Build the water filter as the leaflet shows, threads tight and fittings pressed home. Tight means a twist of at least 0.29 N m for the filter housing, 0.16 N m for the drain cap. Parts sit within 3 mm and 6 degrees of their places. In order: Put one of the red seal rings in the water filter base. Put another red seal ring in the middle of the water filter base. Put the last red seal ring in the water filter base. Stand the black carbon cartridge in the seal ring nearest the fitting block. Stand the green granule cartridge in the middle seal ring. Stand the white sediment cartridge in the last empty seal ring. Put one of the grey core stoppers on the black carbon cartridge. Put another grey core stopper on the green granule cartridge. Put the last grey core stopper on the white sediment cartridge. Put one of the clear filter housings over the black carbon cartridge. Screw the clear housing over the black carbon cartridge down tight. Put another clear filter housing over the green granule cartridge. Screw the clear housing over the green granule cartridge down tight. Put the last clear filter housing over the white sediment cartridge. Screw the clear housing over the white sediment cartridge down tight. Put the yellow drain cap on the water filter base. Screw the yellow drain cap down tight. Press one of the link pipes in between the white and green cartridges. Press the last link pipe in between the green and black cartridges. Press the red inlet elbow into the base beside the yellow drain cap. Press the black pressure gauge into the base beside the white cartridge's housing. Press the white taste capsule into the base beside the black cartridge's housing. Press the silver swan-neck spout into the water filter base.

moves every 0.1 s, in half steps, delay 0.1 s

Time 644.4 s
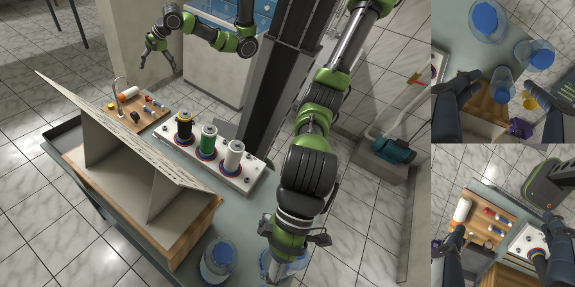C549 R452636474500600500600500501126t500425645i512574646m488574646e548607496 L544624281500600500482500402071t500544645i512456646m488456646e587589371

hold
hold
hold
hold
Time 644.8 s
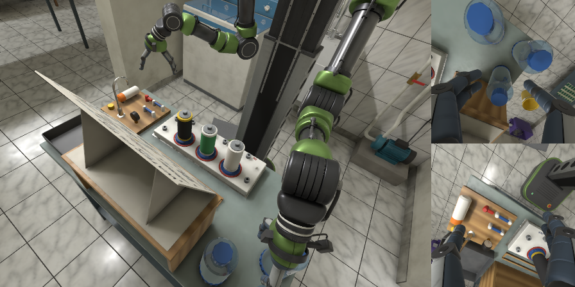C549 R452636472500600500600500501126t500425645i512574646m488574646e548607496 L544624280500600500482500402071t500544645i512456646m488456646e587589371

hold
hold
L504504487
L507506474
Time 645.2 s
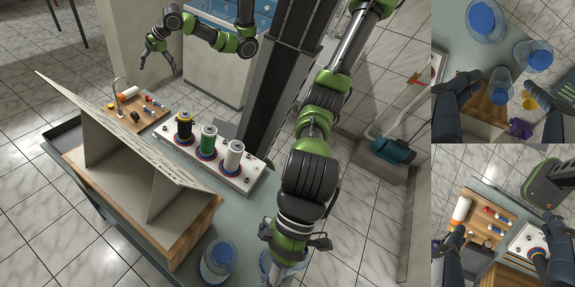C549 R452636473500600500600500501126t500425645i512574646m488574646e548607496 L544624280500600500482500402071t500544645i512456646m488456646e587589371

L513514447500498500500
L517520424500496500500
L519530407
L522536404499496501500
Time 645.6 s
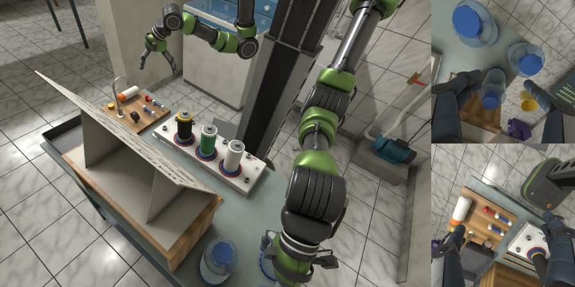C549 R452636473500600500600500501126t500425645i512574646m488574646e548607496 L545627271500600501483501401071t500544645i512456646m488456646e587585366

L517542421
L514544445
L507546471
L504546487
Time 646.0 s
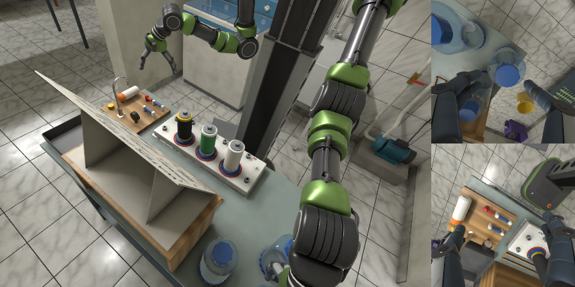C549 R452636472500600500600500501126t500425645i512574646m488574646e548607496 L548634259499600501485501401071t500544645i512456646m488456646e586575356

L503538494
L501528499
L503516500
hold
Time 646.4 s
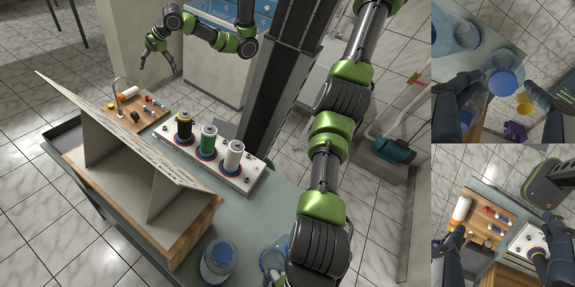C549 R452636473500600500600500501126t500425645i512574646m488574646e548607496 L548640257499600500485500401071t500544645i512456646m488456646e585572353

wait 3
L500498503
hold
Lt500494500i500505500m500505500
hold
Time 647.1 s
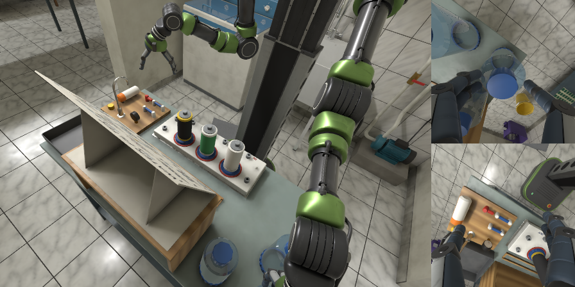C549 R452636473500600500600500501126t500425645i512574646m488574646e548607496 L548641257499600500485500401071t500544645i512456646m488456646e585572353

Li500505500m500505500
Lt500495500i500505500m500505500
Lt500495500i500505500m500505500
Lt500495500i500505500m500505500
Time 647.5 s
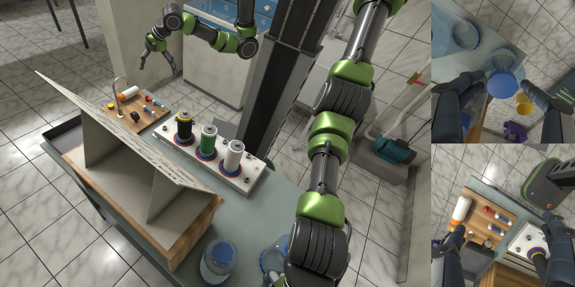C549 R452636473500600500600500501126t500425645i512574646m488574646e548607496 L548641257499600500485500401060t500538645i512462646m488461646e585571353

Lt500495500i500505500m500505500
Lt500495500i500504500m500505500
Lt500496500i500504500m500505500
Lt500496500i500504500m500505500
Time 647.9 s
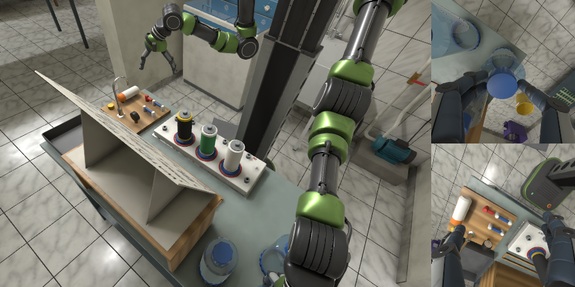C549 R452636473500600500600500501126t500425645i512574646m488574646e548607496 L548641257499600500485500401048t500532645i512467646m488467647e585571353

Lt500501500i500504500m500505500
Lt500501500i500504500m500501500
Lt500492498i500505499m500506498
Lt500482495i500510498m500511497
Lt500476492i500516496m500517495
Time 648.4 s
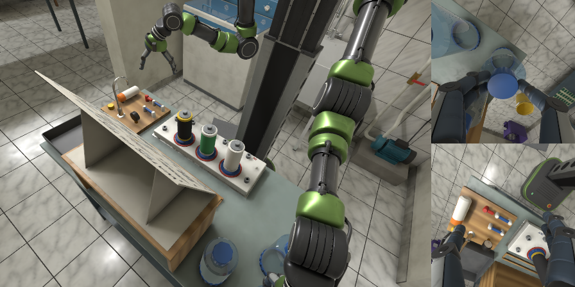C549 R452636473500600500600500501126t500425645i512574646m488574646e548607496 L548641257499600500485500401043t500531645i512471646m488471647e585571353

hold
Li500517495m500518495
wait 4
L500494503
hold
hold
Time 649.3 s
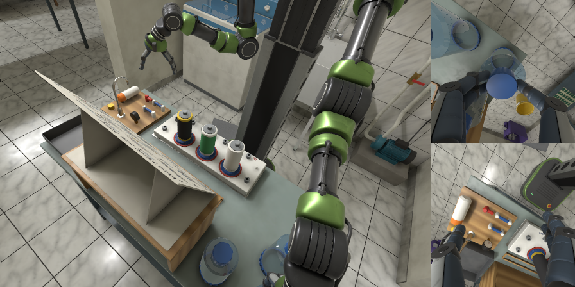C549 R452636473500600500600500501126t500425645i512574646m488574646e548607496 L548641257499600500485500401040t500528644i512471646m488471646e585571353

hold
R500496503 L502492504
R500484503e497486500 L502480504e497480497
R500468503e497468500 L502464504e497462497
R502448504e497452500 L500444503e497444497
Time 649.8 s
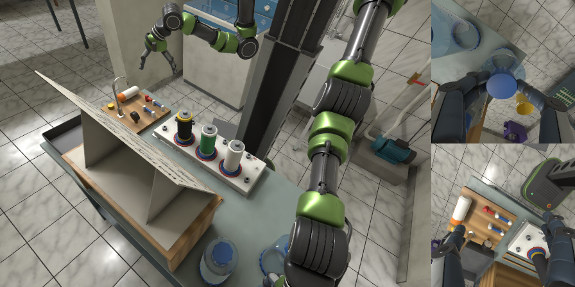C549 R452635473500600500600500501126t500425645i512574646m488574646e548607496 L548640257499600500485500401040t500528644i512471646m488471646e585572354

R502434504e494446500 L502428504e497440497
R502432504e493444499 L502426504e499438499
R500434503e493442499 L502428504e497438497
R500438503e496442499 L500434503e497436497
